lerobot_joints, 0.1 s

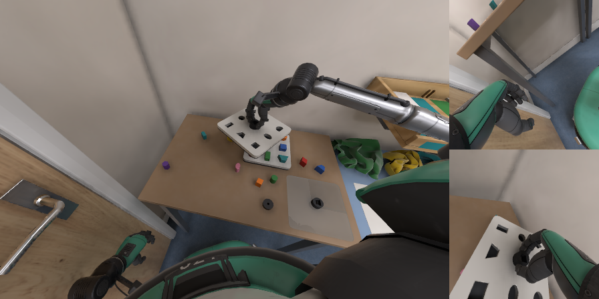R joints 54 74 -53 122 58 -63 38, 474 -253 991, 0 0 -100, 98 19 0, 28, tips 15 26 124, 23 69 125, 5 69 125, -10 43 56, -22 41 51. L joints -36 32 -7 108 34 -27 -20, 245 238 644, 0 1 -100, -88 47 1, 40, tips 15 -19 125, 21 -74 125, 4 -74 125, -12 -75 122, -27 -77 109. Torso joints 302. Base. Camera 105 -23 1352, 60 -19 -78, -28 -96 2
{"right_j1.pos": 53.7, "right_j2.pos": 74.2, "right_j3.pos": -53.1, "right_j4.pos": 122.2, "right_j5.pos": 58.4, "right_j6.pos": -62.9, "right_j7.pos": 37.9, "right_grip.pos": 29, "right_thumb_x.pos": 15.2, "right_thumb_y.pos": 26.3, "right_thumb_z.pos": 124.3, "right_index_x.pos": 23.2, "right_index_y.pos": 68.9, "right_index_z.pos": 125.2, "right_middle_x.pos": 5.2, "right_middle_y.pos": 69.3, "right_middle_z.pos": 125.4, "right_ring_x.pos": -10.1, "right_ring_y.pos": 43.4, "right_ring_z.pos": 56.2, "right_little_x.pos": -21.8, "right_little_y.pos": 41.4, "right_little_z.pos": 51.1, "left_j1.pos": -36.3, "left_j2.pos": 32.2, "left_j3.pos": -7.4, "left_j4.pos": 108.2, "left_j5.pos": 34.1, "left_j6.pos": -27.2, "left_j7.pos": -20.3, "left_grip.pos": 42, "left_thumb_x.pos": 14.8, "left_thumb_y.pos": -19.1, "left_thumb_z.pos": 124.6, "left_index_x.pos": 20.9, "left_index_y.pos": -74.3, "left_index_z.pos": 125.3, "left_middle_x.pos": 4.1, "left_middle_y.pos": -74.3, "left_middle_z.pos": 125.1, "left_ring_x.pos": -12.4, "left_ring_y.pos": -74.9, "left_ring_z.pos": 121.7, "left_little_x.pos": -27.4, "left_little_y.pos": -77.0, "left_little_z.pos": 109.2, "t1.pos": 302.2, "forward.pos": 0.0, "left.pos": 0.0, "turn_left.pos": 0.0}

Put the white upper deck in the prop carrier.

{"right_j1.pos": 53.5, "right_j2.pos": 74.7, "right_j3.pos": -52.5, "right_j4.pos": 123.1, "right_j5.pos": 54.1, "right_j6.pos": -67.3, "right_j7.pos": 47.8, "right_grip.pos": 14, "right_thumb_x.pos": 17.3, "right_thumb_y.pos": 52.5, "right_thumb_z.pos": 115.1, "right_index_x.pos": 21.7, "right_index_y.pos": 56.6, "right_index_z.pos": 122.0, "right_middle_x.pos": 5.3, "right_middle_y.pos": 55.4, "right_middle_z.pos": 120.3, "right_ring_x.pos": -10.2, "right_ring_y.pos": 43.2, "right_ring_z.pos": 56.2, "right_little_x.pos": -21.4, "right_little_y.pos": 41.4, "right_little_z.pos": 51.1, "left_j1.pos": -36.4, "left_j2.pos": 32.2, "left_j3.pos": -7.4, "left_j4.pos": 108.2, "left_j5.pos": 34.2, "left_j6.pos": -27.2, "left_j7.pos": -20.4, "left_grip.pos": 42, "left_thumb_x.pos": 15.4, "left_thumb_y.pos": -19.1, "left_thumb_z.pos": 123.8, "left_index_x.pos": 20.9, "left_index_y.pos": -74.7, "left_index_z.pos": 125.3, "left_middle_x.pos": 4.1, "left_middle_y.pos": -74.9, "left_middle_z.pos": 124.8, "left_ring_x.pos": -12.4, "left_ring_y.pos": -75.1, "left_ring_z.pos": 121.7, "left_little_x.pos": -27.5, "left_little_y.pos": -76.9, "left_little_z.pos": 109.3, "t1.pos": 302.3, "forward.pos": 0.0, "left.pos": 0.0, "turn_left.pos": 0.0}
